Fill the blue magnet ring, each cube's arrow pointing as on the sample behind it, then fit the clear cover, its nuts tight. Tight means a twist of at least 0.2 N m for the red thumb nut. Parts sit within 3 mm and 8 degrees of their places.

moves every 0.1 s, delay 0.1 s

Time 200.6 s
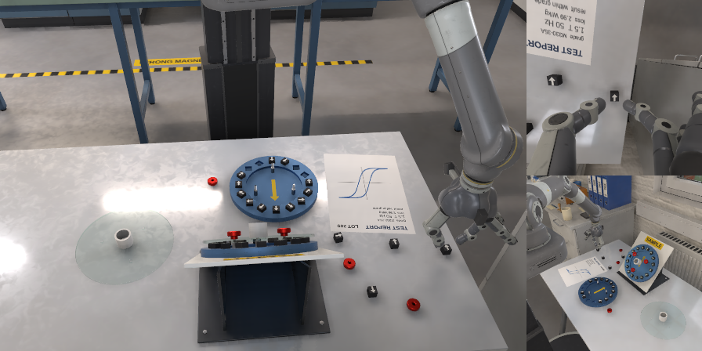C543 R607703412502600499599498511029t500473676i530624657m500525678r470625657e564572474

R500512500
R500506500
R500502501500500499500
hold
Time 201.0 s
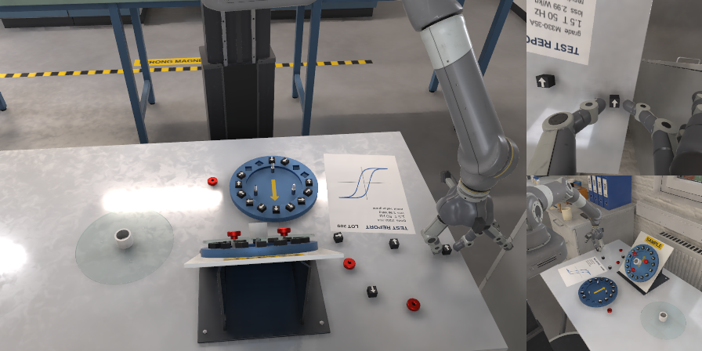C543 R607708412502600499599498514029t500473676i530624657m500525678r470625657e563577474

hold
R499500501
hold
R500500501
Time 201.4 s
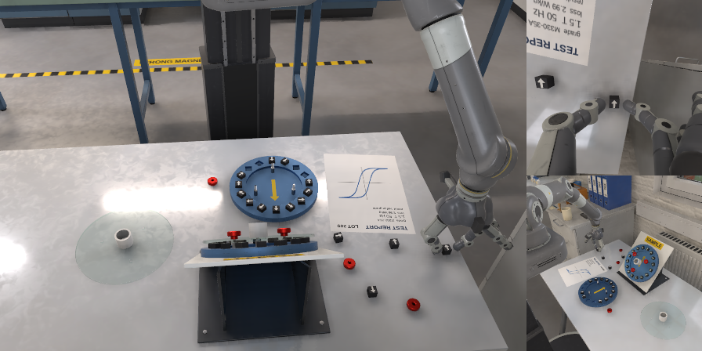C543 R607708412503600499599498514029t500473676i530624657m500525678r470625657e563577473

hold
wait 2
Rt500505500m500495500
hold
Rt500505500m500495500
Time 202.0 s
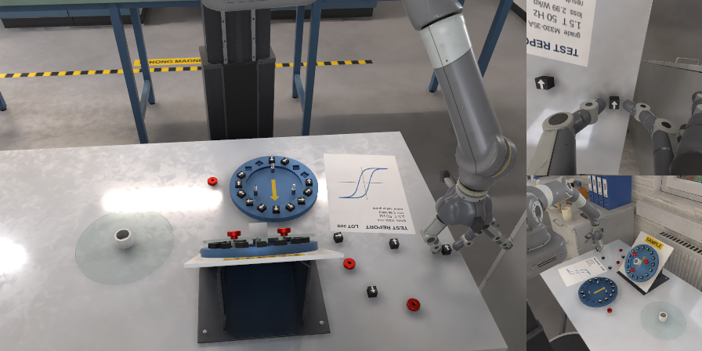C543 R607709413503600499599497514027t500474676i530624657m500524678r470625657e563576474

Rt500505500m500494500
Rt500505500m500495500
Rt500505500m500494500
Rt500502499m500496498
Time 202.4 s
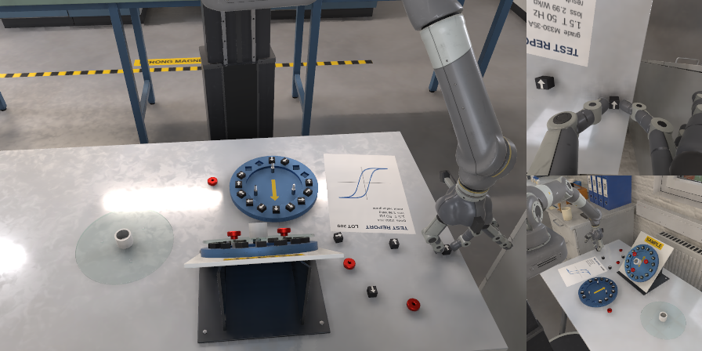C543 R607709413503600499599497514016t500479676i530624657m500518679r470625657e563576474

Rt500506497i500496504m500489495r500498502
Rt500511495i500493506m500483492r500494505
Rt500513495i500493506m500481492r500491508
Ri500492506r500491507
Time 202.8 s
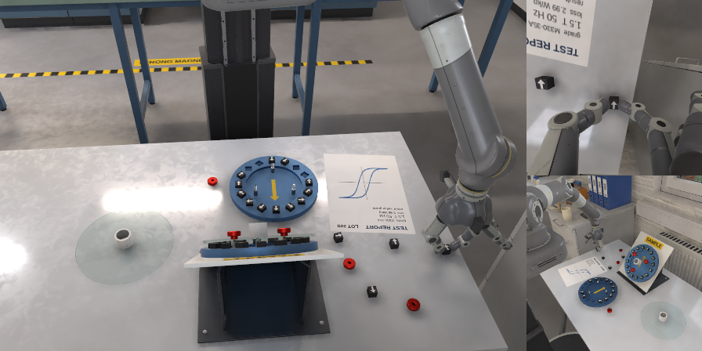C543 R607709413503600499599498514013t500480676i530622660m500516678r470623659e563576474

Ri500492506r500492506
Ri500492506r500492506
Ri500492505r500492505
Ri500492505r500492505
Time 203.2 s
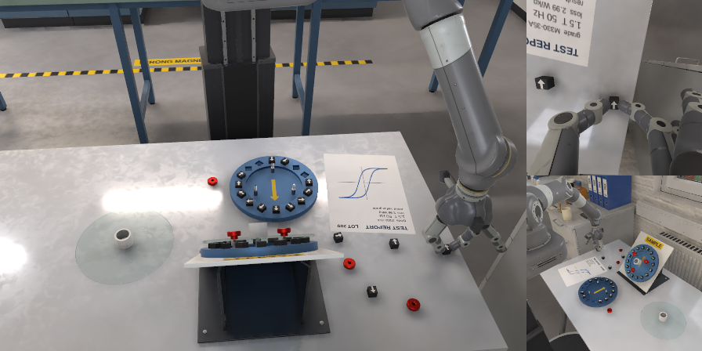C543 R607709413503600499599498514012t500481676i530612667m500516677r470612667e563576474

R500495500i500492505r500496503
R500487500i500492505r500495503
R499478501500498500500
R498471501500495500500r500501499e505471505
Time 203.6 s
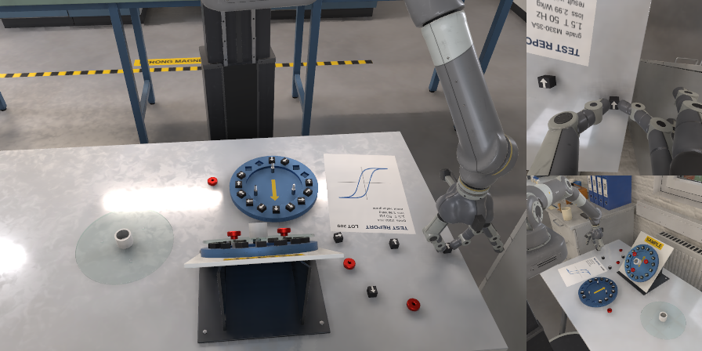C543 R607706413503600499599497514012t500481676i530603673m500516677r470607671e563574474

R492472506500492501500
R481479515500490501500
R472488523501488501500
R466495526501485501500
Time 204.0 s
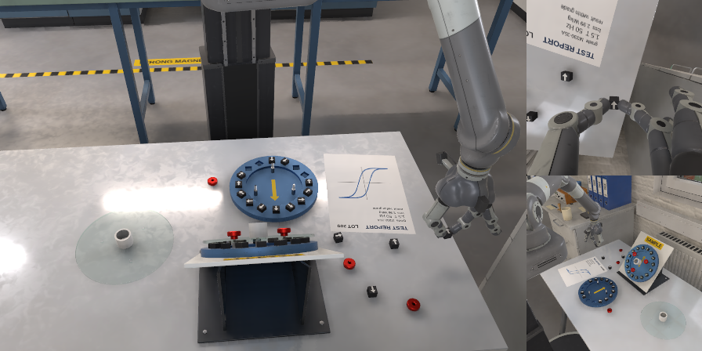C543 R603695416503600498597498525012t500481676i530599675m500516677r470602674e565558476

R465499527501484501500
R465498528501484501500
R466497528500484501500
R467498527500484501500
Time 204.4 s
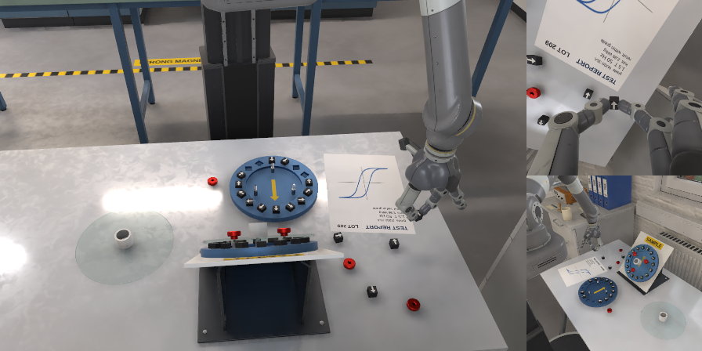C543 R587694428502600500588498547012t500481676i530599675m500516677r470603674e561544474

R468500526501484501500
R469500525501484502500e490485495
R470500525501484501500e491487496
R472501526501484501500e490489494
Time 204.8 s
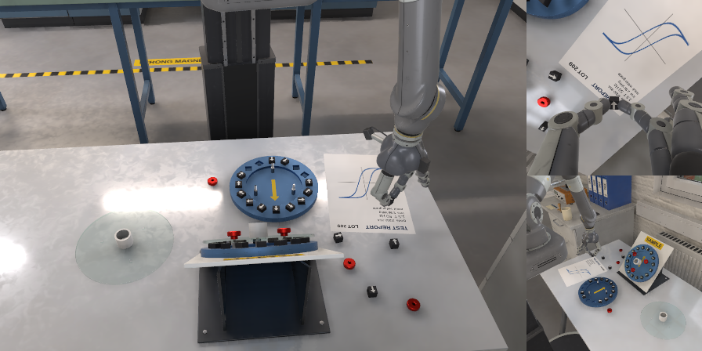C543 R573693439501600500574499568012t500481676i530599675m500516677r470603674e555534471

R472501526501485501500
R472501525501485501500
R471501524501484501500
R469501523501484501500
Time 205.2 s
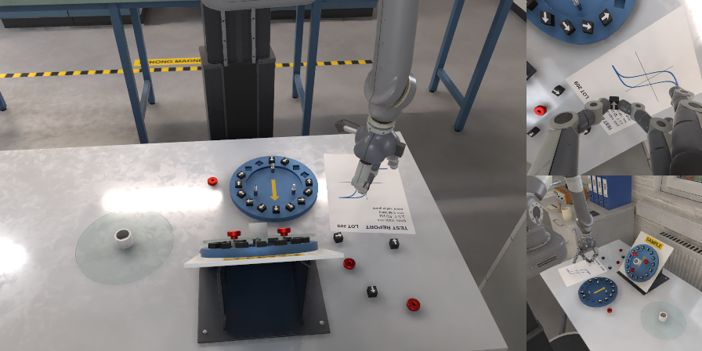C543 R561694450500600501555499583012t500481676i530599675m500516677r470603674e550530468

R467502524502484501500
R468502525502484501500
R469501525501485501500
R469500526501485500500
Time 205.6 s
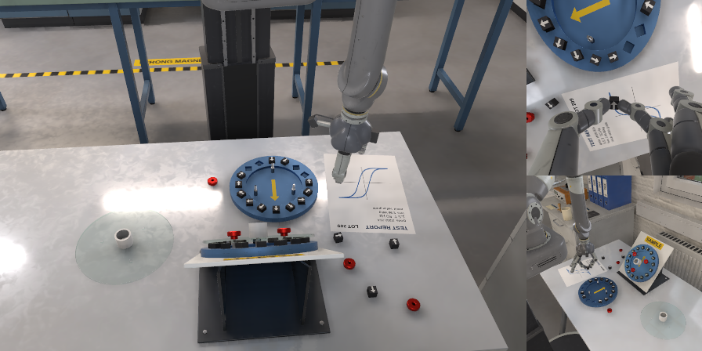C543 R547694461498600503533498594012t500481676i530599675m500516677r470603674e545528464

R469499526501486500500
R469500525501488501500
R472501524500490501500
R476501521500491500500e498506496
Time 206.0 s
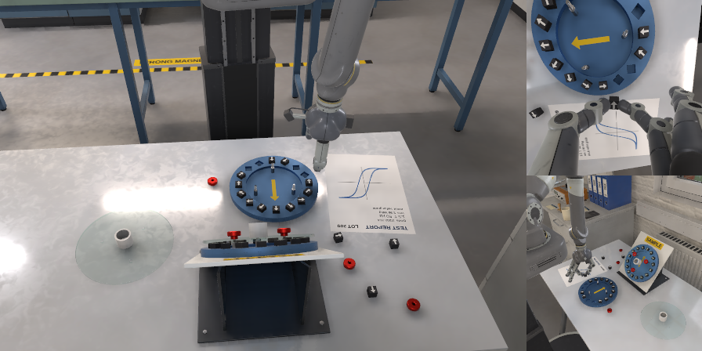C543 R533694472497600503512497599012t500481676i530599675m500516677r470603674e542528462

R479503518501492500500e497508494
R482507515501493501500e501513494
R487512511500495501500e503517495
R493515507e504520495
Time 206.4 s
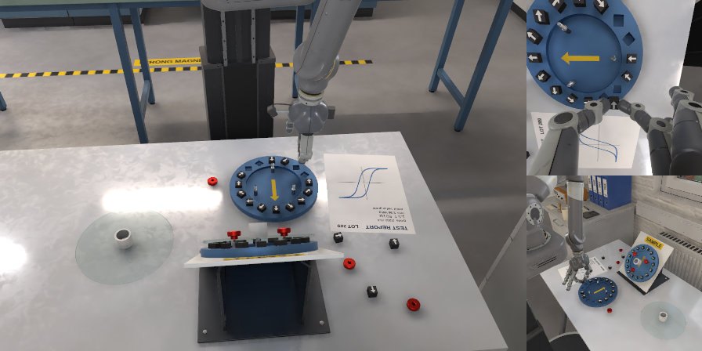C543 R524696480497600504499496600012t500481676i530599675m500516677r470603674e542532460

R496515503500499500500e504518496
R498513500
R500510499
hold
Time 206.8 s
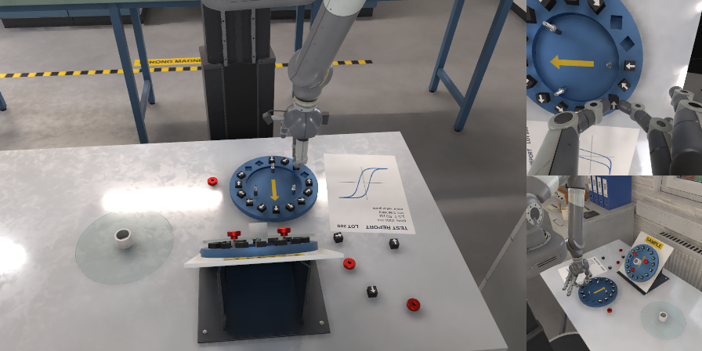C543 R521703482496600503496496600012t500481676i530599675m500516677r470603674e543540458

hold
hold
R499501500
R499502501
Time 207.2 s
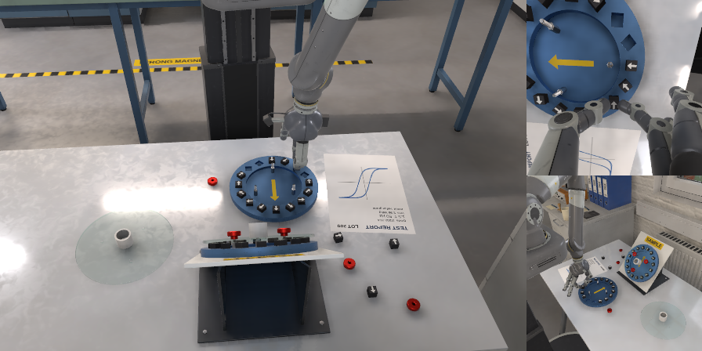C543 R522704481496600503496497600012t500481676i530599675m500516677r470603674e544541458

R500502501500500499500t500512495m500483493
R500502500
R500502499
R502501498
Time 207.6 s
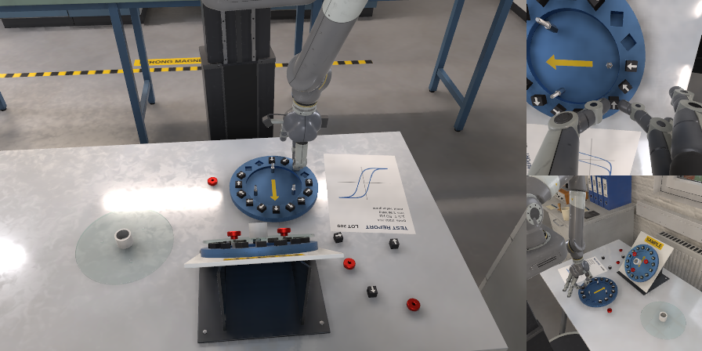C543 R521705482497600503496497600012t500481675i530599675m500516677r470603674e543543457

R502501498499500500500
R500501499499500499500
R500501500498500498500
R500501501497500497500
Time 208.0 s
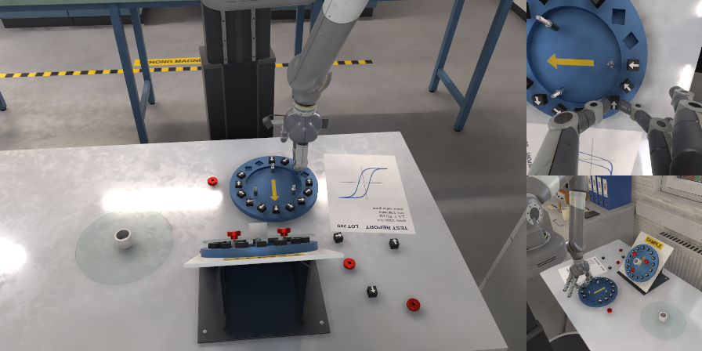C543 R522705481498600502497498600012t500481675i530599675m500516677r470603674e543543457

hold
R500500500
hold
hold
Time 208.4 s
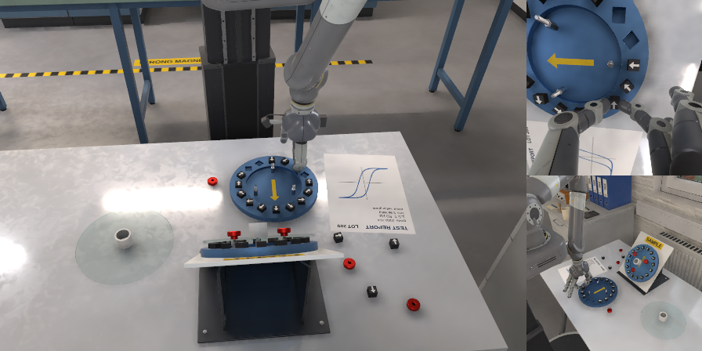C543 R522705481500600500496500600012t500481675i530599675m500516677r470603674e543544456

Rt500506498m500491497r500503498
Rt500499500m500499500r500501500
Rt500498500m500501500
Rt500497500m500502500
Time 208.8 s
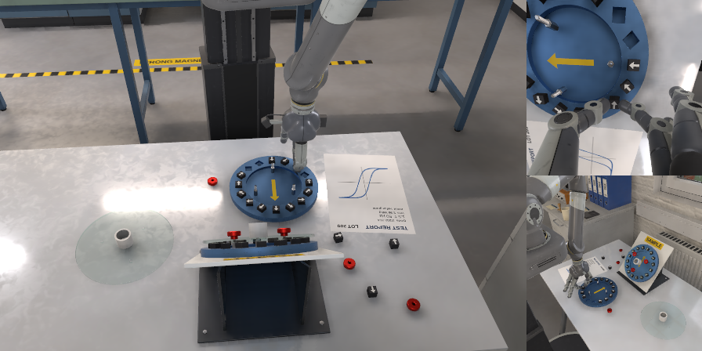C543 R522705481500600500496500600014t500480676i530599675m500517678r470602674e543544456

Rt500496500m500504500
Rt500494500i500507496m500506500r500506496
Ri500514491m500506500r500514491
Ri500519487r500516488
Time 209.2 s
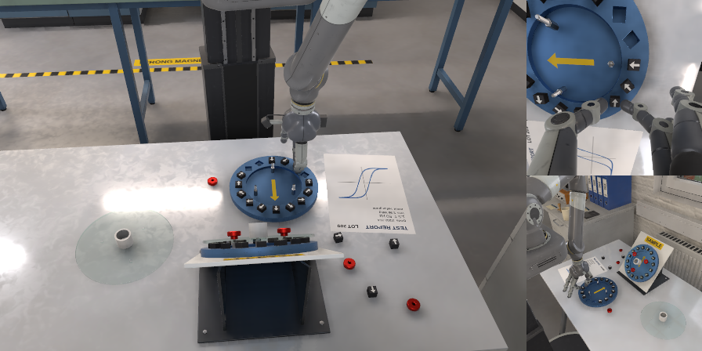C543 R522705481500600500496500600023t500476676i530602673m500522678r470606672e543544456

Rt500498500i500517488
Ri500512490r500510492
Ri500507494
Rr500504496
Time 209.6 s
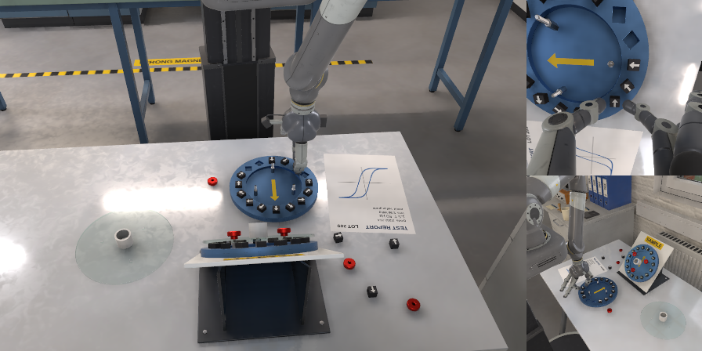C543 R522705481500600500496500600028t500473676i530621660m500525678r470622660e543544456

Ri500505496r500502498
hold
hold
R499491500
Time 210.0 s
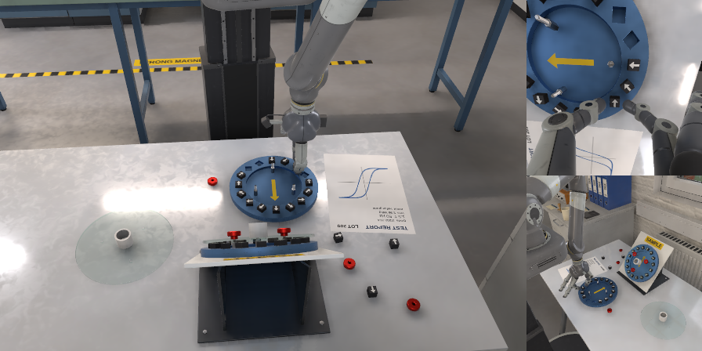C543 R522705481500600500496500600028t500473676i530624658m500525678r470625657e543544456

R499482499
R502477493500503500500
R505477485499507500500
R510485473498511500500
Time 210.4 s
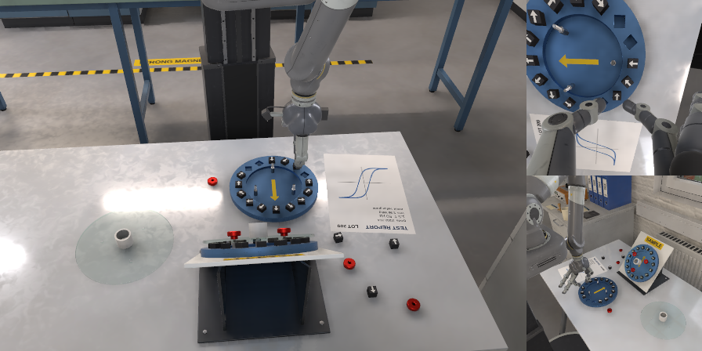C543 R522697479500600500500500600028t500473676i530625657m500525678r470625656e541537458

R514494463498514500500
R515499459498515499500
R515500459498516499500
R514500463498516499500
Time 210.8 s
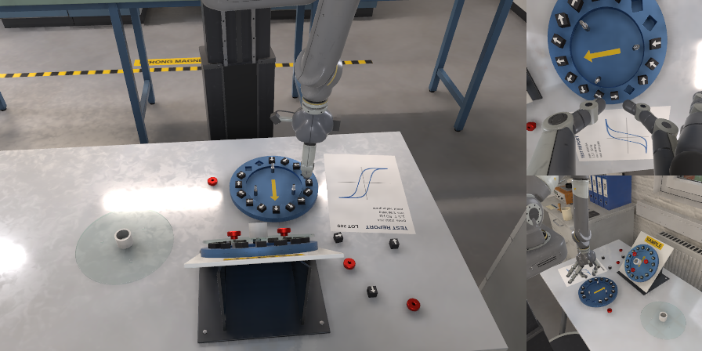C543 R528695464501600496521503598028t500473676i530625657m500525678r470625656e536529458

R513500465498516499500
R513500465497516498500
R513499464497516498500
R513500465498516498500
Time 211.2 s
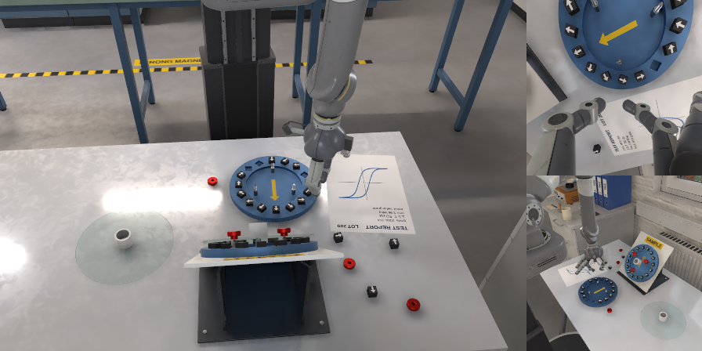C543 R534695448501600493545506589028t500473676i530625657m500525678r470625656e534528456

R513501467498516498500
R512501468497516498500
R512500468497516498500
R512500468498516498500
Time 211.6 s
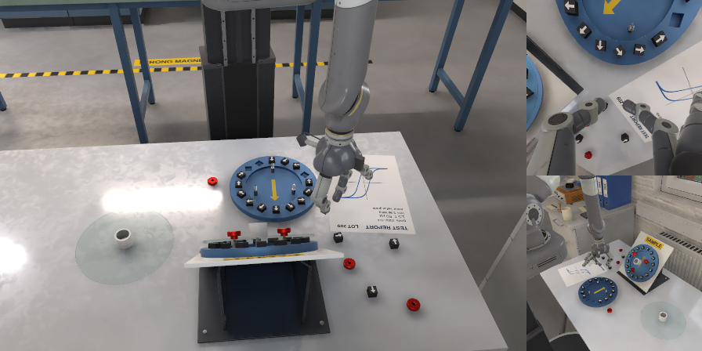C543 R540695433502599489566507575028t500473676i530625657m500525678r470625656e534530456

R512500467498516497500
R512500467498515497500
R512500467498515497500e509509502
R512499466497516497500e511510503
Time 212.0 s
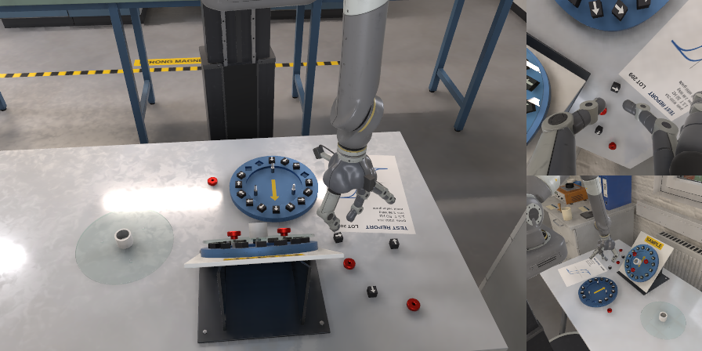C543 R545695419503599486582506557028t500473676i530625657m500525678r470625656e535533455

R513499464497516497500e509511502
R512499463498515497500
R513498463498515497500
R513499465498514497500
